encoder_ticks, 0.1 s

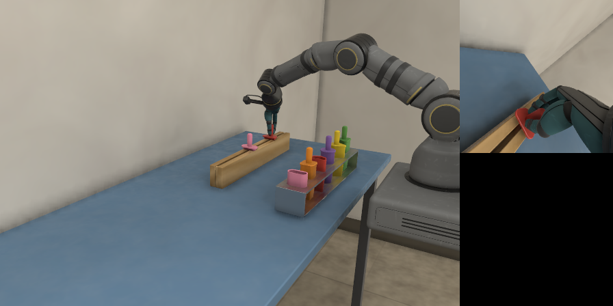R joints 4 55 -16 62 -26 50 79, 612 -213 94, 0 0 -100, 25 -97 0, 8, tips 13 29 104, 20 49 105, 5 50 105. Torso joints 587. Base. Camera 7 1024 452, 50 -81 -30, -85 -53 1
2089,2672,1863,2751,1751,2619,2942,8,13,29,104,20,49,105,5,50,105,587,0,0,2048

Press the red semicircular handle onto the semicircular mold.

2093,2660,1866,2741,1755,2637,2928,0,14,44,98,19,42,102,5,42,101,587,0,0,2048
